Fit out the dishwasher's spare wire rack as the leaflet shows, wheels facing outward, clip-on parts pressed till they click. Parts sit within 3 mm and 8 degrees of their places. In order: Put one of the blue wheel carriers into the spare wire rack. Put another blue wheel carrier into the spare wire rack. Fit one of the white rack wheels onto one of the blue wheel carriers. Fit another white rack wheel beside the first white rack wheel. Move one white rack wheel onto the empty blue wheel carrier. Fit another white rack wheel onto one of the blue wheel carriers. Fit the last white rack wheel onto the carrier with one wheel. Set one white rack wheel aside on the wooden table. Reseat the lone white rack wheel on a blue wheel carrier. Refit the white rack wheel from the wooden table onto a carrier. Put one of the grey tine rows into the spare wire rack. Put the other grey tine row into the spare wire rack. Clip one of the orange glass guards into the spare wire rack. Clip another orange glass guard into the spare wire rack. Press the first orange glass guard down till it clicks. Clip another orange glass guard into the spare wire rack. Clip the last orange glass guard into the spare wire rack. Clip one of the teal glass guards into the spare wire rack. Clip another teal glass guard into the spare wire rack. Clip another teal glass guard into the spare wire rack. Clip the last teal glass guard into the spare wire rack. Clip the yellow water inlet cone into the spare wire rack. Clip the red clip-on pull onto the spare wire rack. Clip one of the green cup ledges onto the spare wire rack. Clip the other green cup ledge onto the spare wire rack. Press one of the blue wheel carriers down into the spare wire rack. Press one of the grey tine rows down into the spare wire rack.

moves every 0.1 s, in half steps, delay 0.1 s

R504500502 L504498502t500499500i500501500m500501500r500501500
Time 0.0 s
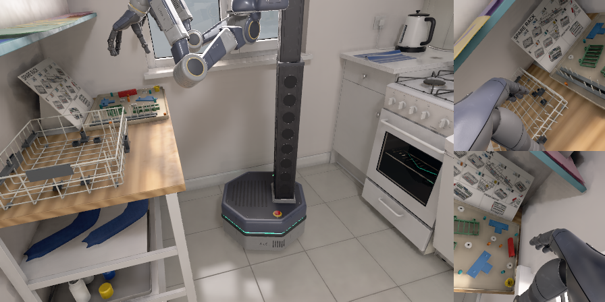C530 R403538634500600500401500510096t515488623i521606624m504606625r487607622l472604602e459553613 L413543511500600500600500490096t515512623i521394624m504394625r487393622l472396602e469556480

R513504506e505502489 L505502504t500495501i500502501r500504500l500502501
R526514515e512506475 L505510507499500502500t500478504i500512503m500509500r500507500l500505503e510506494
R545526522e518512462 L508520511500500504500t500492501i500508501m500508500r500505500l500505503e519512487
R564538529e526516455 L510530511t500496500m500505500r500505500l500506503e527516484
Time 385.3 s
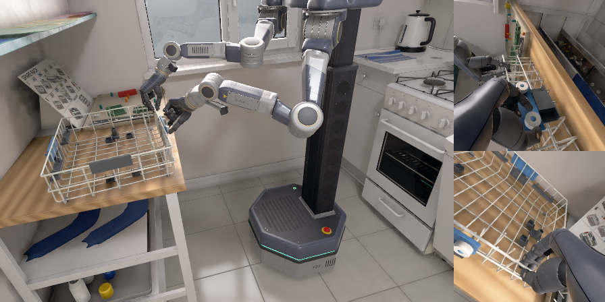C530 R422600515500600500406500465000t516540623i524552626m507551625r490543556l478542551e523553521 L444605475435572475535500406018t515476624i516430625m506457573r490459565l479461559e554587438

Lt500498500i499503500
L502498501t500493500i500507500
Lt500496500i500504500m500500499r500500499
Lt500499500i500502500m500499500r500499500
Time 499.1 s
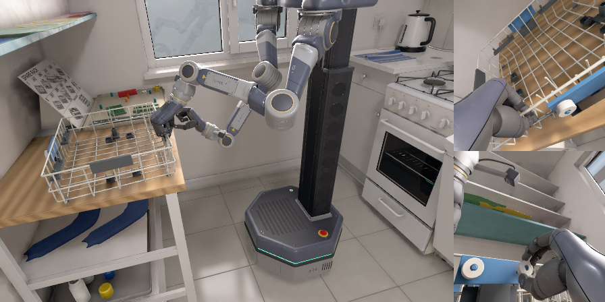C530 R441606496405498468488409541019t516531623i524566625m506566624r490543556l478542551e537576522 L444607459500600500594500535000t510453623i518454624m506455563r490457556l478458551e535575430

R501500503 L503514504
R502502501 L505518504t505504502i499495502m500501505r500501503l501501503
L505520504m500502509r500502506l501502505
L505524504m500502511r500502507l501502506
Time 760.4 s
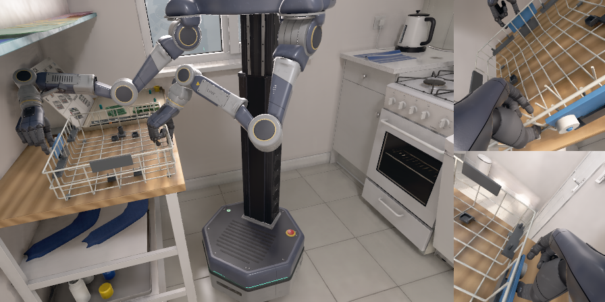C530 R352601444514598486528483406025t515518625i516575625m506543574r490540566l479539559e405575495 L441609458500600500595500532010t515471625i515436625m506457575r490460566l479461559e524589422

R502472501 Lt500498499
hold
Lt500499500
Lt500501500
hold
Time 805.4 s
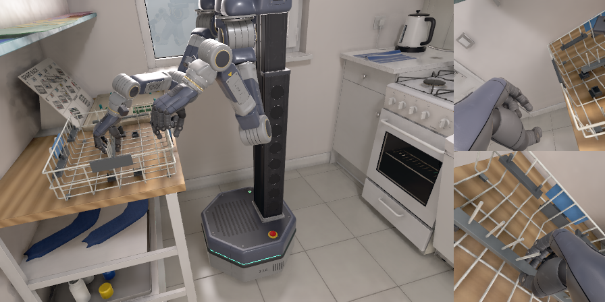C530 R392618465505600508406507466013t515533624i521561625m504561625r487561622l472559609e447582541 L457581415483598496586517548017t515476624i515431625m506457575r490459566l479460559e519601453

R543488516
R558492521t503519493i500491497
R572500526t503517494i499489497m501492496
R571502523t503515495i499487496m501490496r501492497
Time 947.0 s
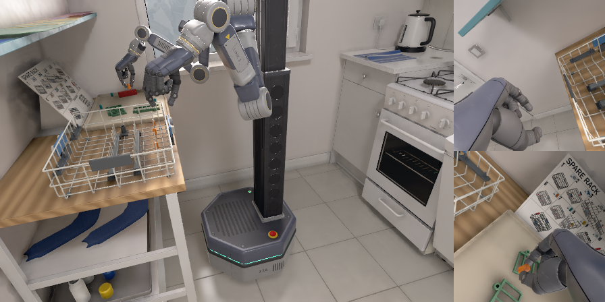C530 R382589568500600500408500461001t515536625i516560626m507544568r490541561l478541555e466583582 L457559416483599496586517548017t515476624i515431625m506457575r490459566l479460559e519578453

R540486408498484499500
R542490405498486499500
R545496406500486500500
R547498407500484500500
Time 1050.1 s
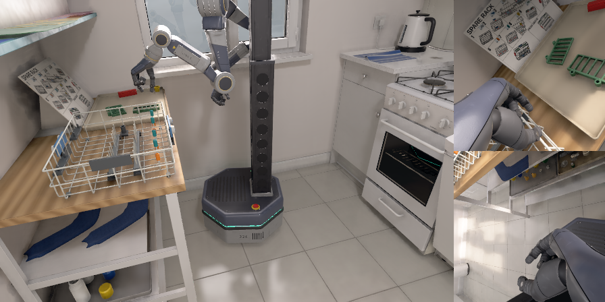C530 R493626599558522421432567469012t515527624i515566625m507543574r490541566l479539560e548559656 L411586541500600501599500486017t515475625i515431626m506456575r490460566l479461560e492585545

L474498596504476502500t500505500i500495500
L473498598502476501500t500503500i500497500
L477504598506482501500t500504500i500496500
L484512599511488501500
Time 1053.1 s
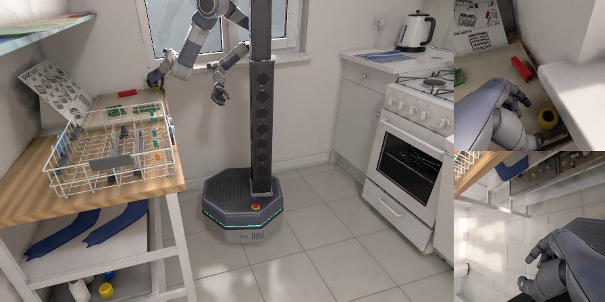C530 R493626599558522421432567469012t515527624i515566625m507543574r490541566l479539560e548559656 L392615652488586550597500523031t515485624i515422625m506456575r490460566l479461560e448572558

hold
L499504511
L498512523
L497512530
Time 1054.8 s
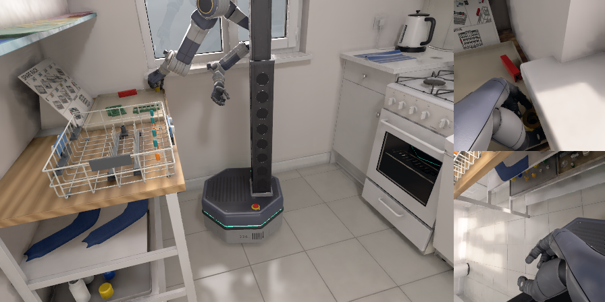C530 R493626599558522421432567469012t515527624i515566625m507543574r490541566l479539560e548559656 L390619660488586549597500523021t515478625i515428625m506457574r490460566l478461559e446569566

Lt500495500
Lt500498500i500501500
Lt500495499i500505499m500500498r500500498l501500498
Lt500494498i500507498m500500497r500500497
Lt501492498i501509498m500500497l501500497
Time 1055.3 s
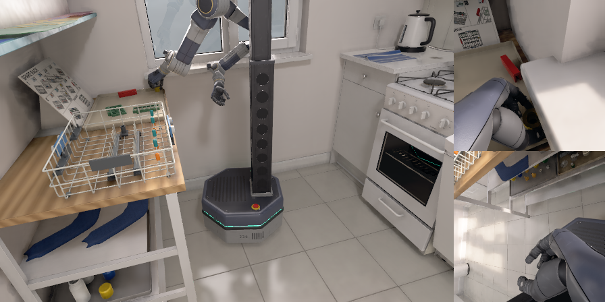C530 R493626599558522421432567469012t515527624i515566625m507543574r490541566l479539560e548559656 L390619660488586549597500523019t515476625i515428625m506456574r490460566l479461559e446569566

Li501508499m500500497r500500497
Li501507499m500500497r500500497l500500498
Lm500500497l500500498
L504496497t500493499m500500497r500500497l500500498
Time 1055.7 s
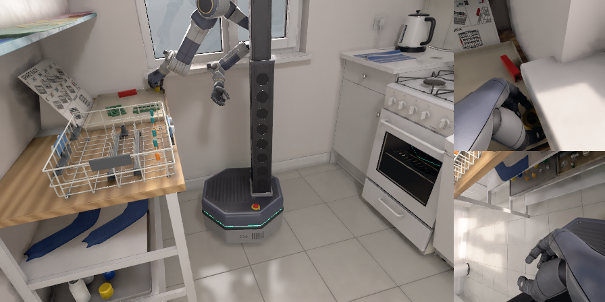C530 R493626599558522421432567469012t515527624i515566625m507543574r490541566l479539560e548559656 L390619660488586549597500523018t515476624i515430625m506456570r490460562l479461556e446569566

L503492495
L504488487m500500497r500499498l500499498
L506484474
L507478457
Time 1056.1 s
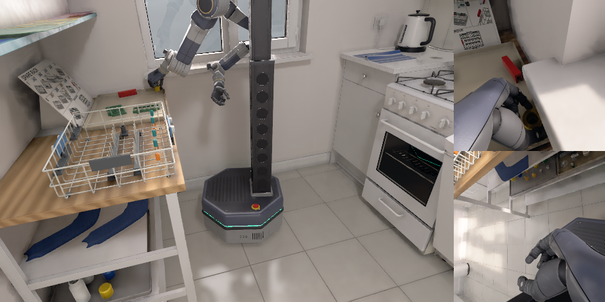C530 R493626599558522421432567469012t515527624i515566625m507543574r490541566l479539560e548559656 L390618659488586549597500523018t515476624i515430625m506456566r490460559l479460554e446569564

L509472440m500499499r500499499l500499499e516522443
L511474445502500501500e517518451
L507486472e509510476
hold
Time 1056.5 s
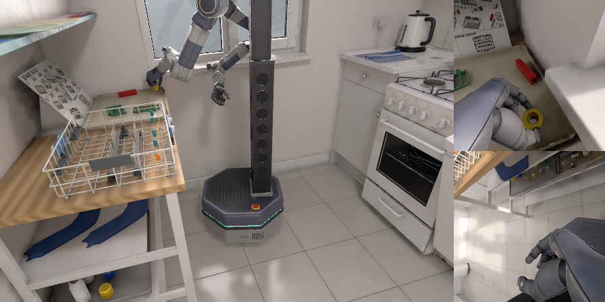C530 R493626599558522421432567469012t515527624i515566625m507543574r490541566l479539560e548559656 L392612648488586550597500524018t515476624i515430625m506456564r490458558l478459552e449574554

hold
hold
hold
L503486479
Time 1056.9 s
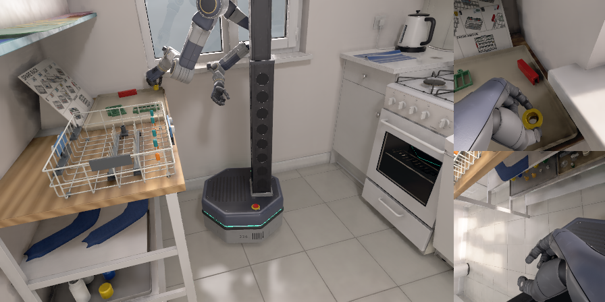C530 R493626599558522421432567469012t515527624i515566625m507543574r490541566l479539560e548559656 L392612648488586550597500523018t515476624i515430625m506455564r490458558l478459552e449574553

L504470460
L505456438t501493499i500506499
L508448424m500500501
L508452415500496500500t502494499l500500501
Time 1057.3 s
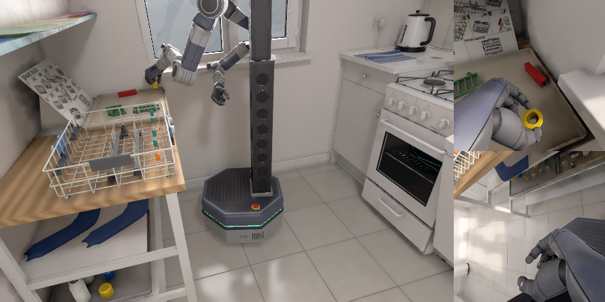C530 R493626599558522421432567469012t515527624i515566625m507543574r490541566l479539560e548559656 L392606640488586550597500524018t515476624i515430625m506455564r490458558l478459552e453576548

L504462409500494500500e553520459
L500468402498492499500e559518464
L498472399498492499500e568518475
L499474400500490500500e575518487
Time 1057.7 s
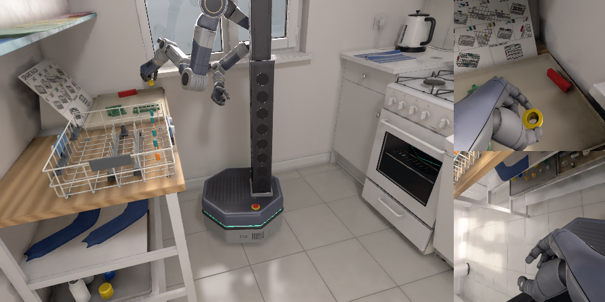C530 R493626599558522421432567469012t515527624i515566625m507543574r490541566l479539560e548559656 L393597620486586550596500527018t516476625i515429625m506455565r490458558l478459553e465581539

L501476401500490500500t499494499i501506499r500500501e576516499
L501478401499492502500
L499478400499492502500
L498476399498490499500
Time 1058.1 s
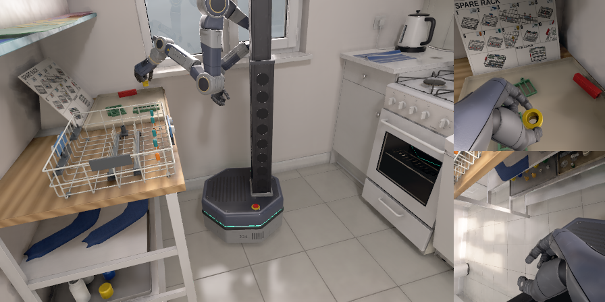C530 R493626599558522421432567469012t515527624i515566625m507543574r490541566l479539560e548559656 L392592598483586549594500534018t515476625i515429625m506455565r490458559l478459553e482584538

L497478401498490499500
L497480401500490500500
L498484399500490500500
L496486398500490500500
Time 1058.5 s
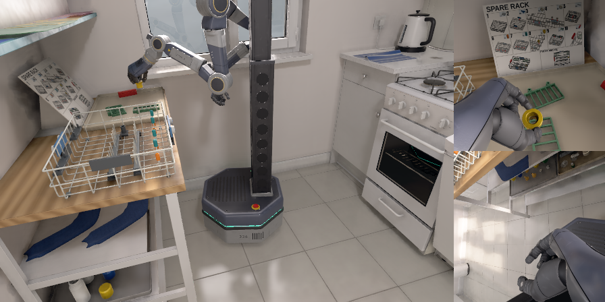C530 R493626599558522421432567469012t515527624i515566625m507543574r490541566l479539560e548559656 L391587576479586547591500540018t515476624i515429625m506455565r490458559l478459553e491585543

L495488400500490500500
L495490400498488499500
L495490400498488499500
L494490397500490500500
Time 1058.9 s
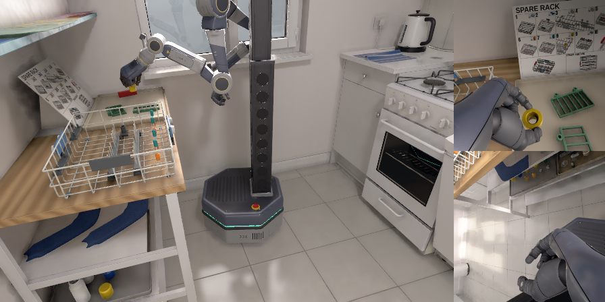C530 R493626599558522421432567469012t515527624i515566625m507543574r490541566l479539560e548559656 L390585554476586545588500548018t515476624i515429625m506455565r490458559l478459553e491585544

L494490397500490500500
L493490399500488500500
L494492402500488500500e481496462
L494508411500492500500
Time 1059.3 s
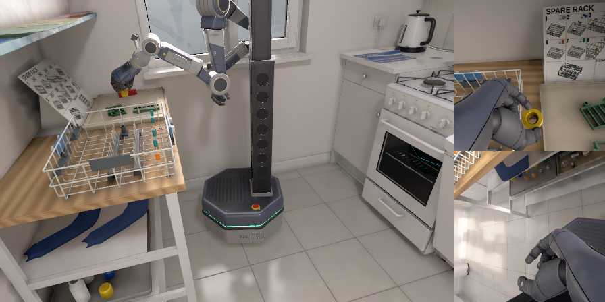C530 R493626599558522421432567469012t515527624i515566625m507543574r490541566l479539560e548559656 L388583531472586543584500555018t515475624i515429625m506455565r490458559l478459553e486585539

L496530425498494499500
L497560452
L496582476
L499576493
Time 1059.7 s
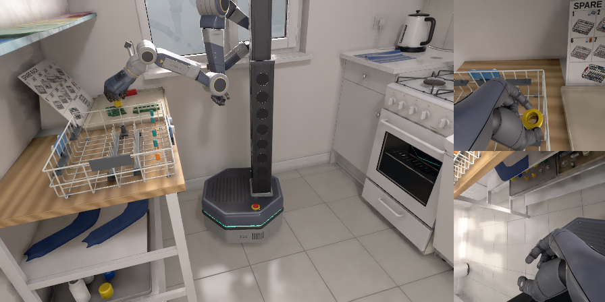C530 R493626599558522421432567469012t515527624i515566625m507543574r490541566l479539560e548559656 L387589515471586542581500558018t515475624i515429625m506455565r490458559l478459553e486584536

L500558500
L500540500
L502528501
L502514501
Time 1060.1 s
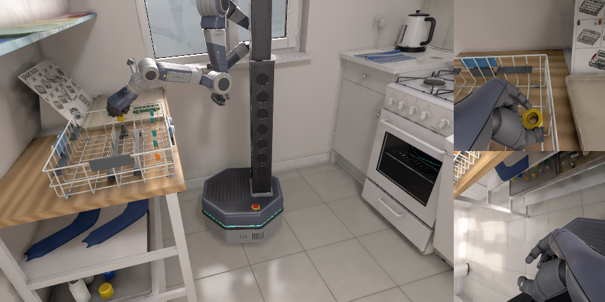C530 R493626599558522421432567469012t515527624i515566625m507543574r490541566l479539560e548559656 L386603514470586541581500558018t515475624i515429625m506455565r490458559l478459553e488585541

hold
hold
hold
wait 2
L500498504
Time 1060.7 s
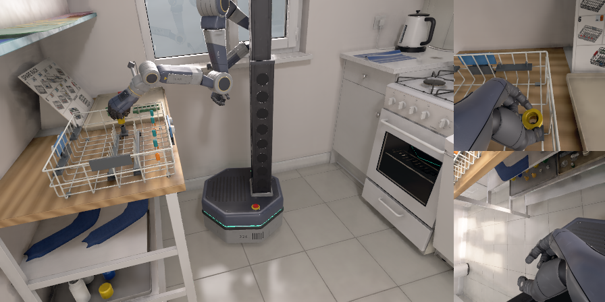C530 R493626599558522421432567469012t515527624i515566625m507543574r490541566l479539560e548559656 L386605514470586541581500558018t515475624i515429625m506455565r490458559l478459553e489585542

hold
hold
hold
L503504499
L502512496
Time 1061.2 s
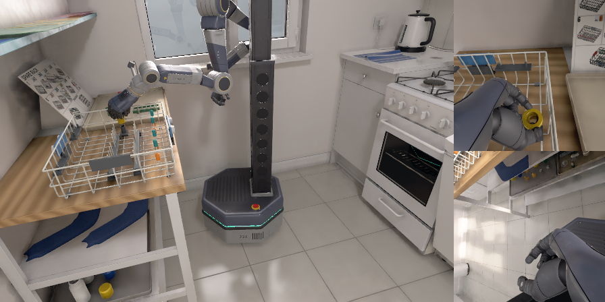C530 R493626599558522421432567469012t515527624i515566625m507543574r490541566l479539560e548559656 L386605514470586541581500558018t515475624i515429625m506455565r490458559l478459553e489585542

L502514496
L501512498
L503508499
L502502501
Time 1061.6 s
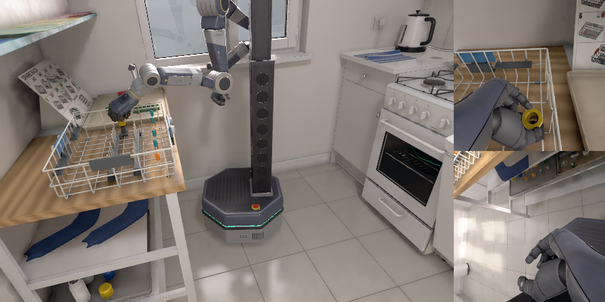C530 R493626599558522421432567469012t515527624i515566625m507543574r490541566l479539560e548559656 L386608514470586541581500558018t515475624i515429625m506455565r490458559l478459553e489585543

hold
hold
L502502501
L500506500
L500506500
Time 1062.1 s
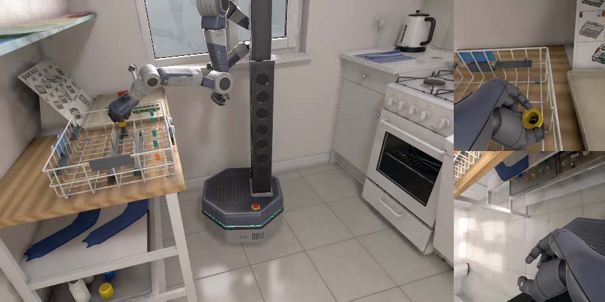C530 R493626599558522421432567469012t515527624i515566625m507543574r490541566l479539560e548559656 L386608514470586541581500558018t515475624i515429625m506455565r490458559l478459553e489585543

L500504500
L502504501
L502504501
L500502500
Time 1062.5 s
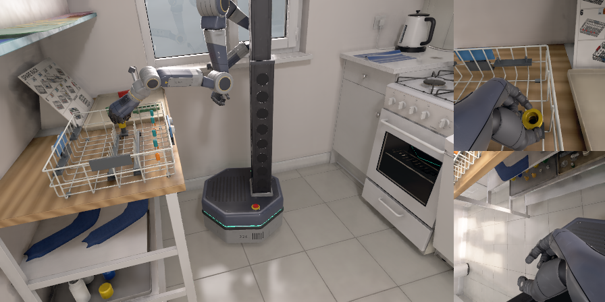C530 R493626599558522421432567469012t515527624i515566625m507543574r490541566l479539560e548559656 L386610514470586541581500558018t515475624i515429625m506455565r490458559l478459553e490585543

hold
hold
hold
L502502501
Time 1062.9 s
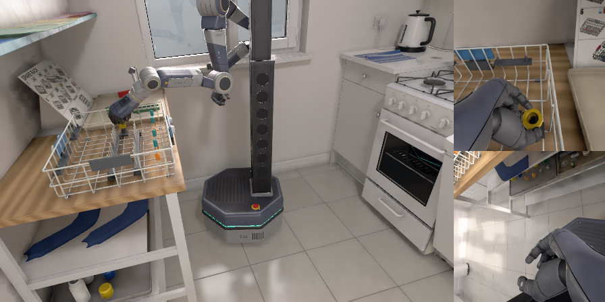C530 R493626599558522421432567469012t515527624i515566625m507543574r490541566l479539560e548559656 L386610513470586541581500558018t515475624i515429625m506455565r490458559l478459553e490585543

L502506501
L502506501
hold
L502502501
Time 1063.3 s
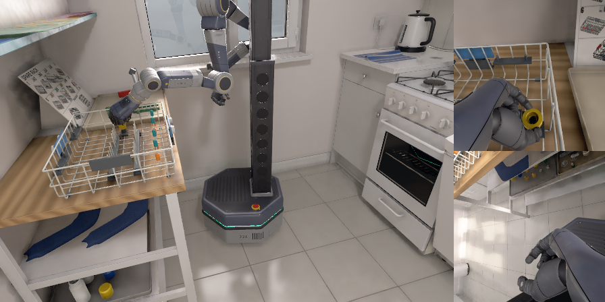C530 R493626599558522421432567469012t515527624i515566625m507543574r490541566l479539560e548559656 L386611513470586541581500558018t515475624i515429625m506455565r490458559l478459553e490585544

L502500501
hold
hold
L502502501
L502504501
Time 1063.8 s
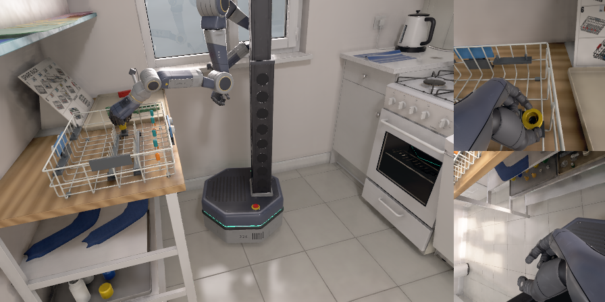C530 R493626599558522421432567469012t515527624i515566625m507543574r490541566l479539560e548559656 L386612513470586541581500558018t515475624i515429625m506455565r490458559l478459553e490585544

L502506501
hold
L500502500
hold
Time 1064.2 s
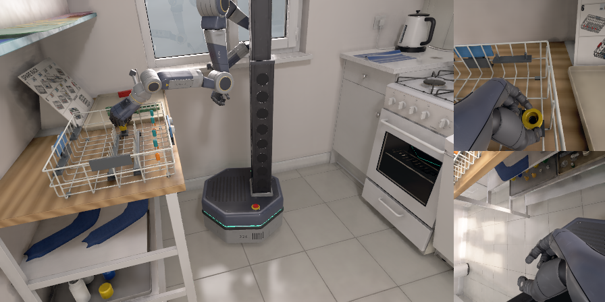C530 R493626599558522421432567469012t515527624i515566625m507543574r490541566l479539560e548559656 L386613513470586541581500558018t515475624i515429625m506455565r490458559l478459553e490585544

hold
Lt501493499i501508499m500500501
L501502503
Lt500497500i500502500
Lt500501500i500499500m500500499
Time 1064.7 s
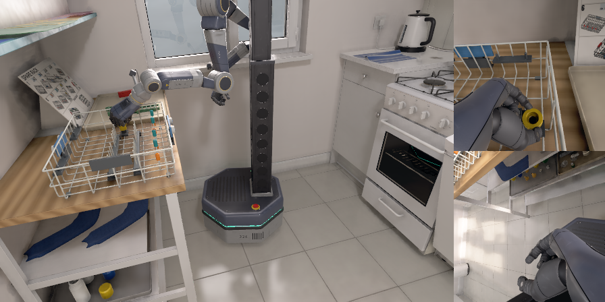C530 R493626599558522421432567469012t515527624i515566625m507543574r490541566l479539560e548559656 L386613513470586541581500559018t515476625i515430625m506456566r490458559l478459553e490585544

Lt500502500i500497500
Lt500504500i500497500
Lt500505500i500496500
Lt500506500m500501504r500501503l500501502
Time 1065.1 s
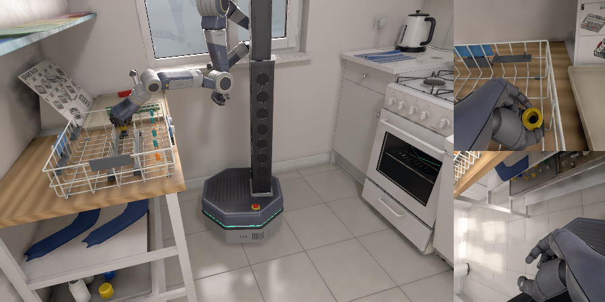C530 R493626599558522421432567469012t515527624i515566625m507543574r490541566l479539560e548559656 L386613514470586541581500558022t515478625i515427626m506456565r490458559l478459553e490585544

Li500498500m500500506r500501505l501502503
Lm500501507l500501502
Li500499500m500500505r500501504l500500502
L500498500500502500500r500500502l500500502
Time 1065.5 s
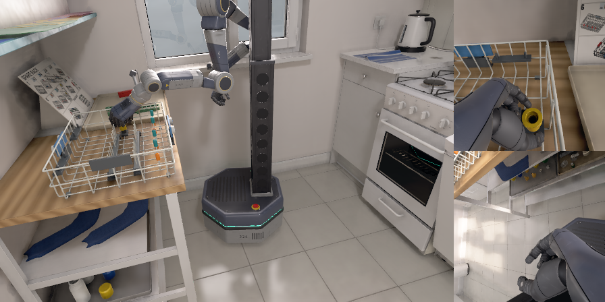C530 R493626599558522421432567469012t515527624i515566625m507543574r490541566l479539560e548559656 L386613514470586541581500558028t515483625i515424626m506456571r490459563l479460556e490585544

L499492502491508496500r500500502
L496488503480514490500m500500501l501501503
L496484505475518488500
L497484505473518487500
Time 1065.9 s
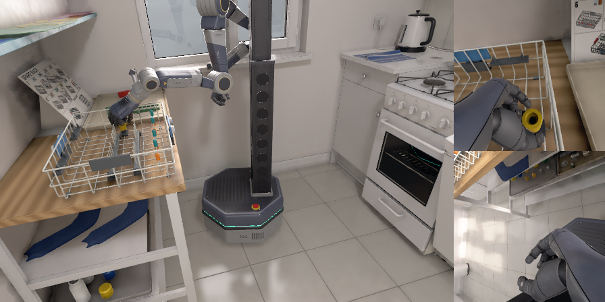C530 R493626599558522421432567469012t515527624i515566625m507543574r490541566l479539560e548559656 L386612514476590537584501554029t515484625i515423626m506456574r490460566l479461558e489585542

L497486505472518489500
L498486504474518490500
L497488505475518488500
L497490505475518488500t500495500i500505500
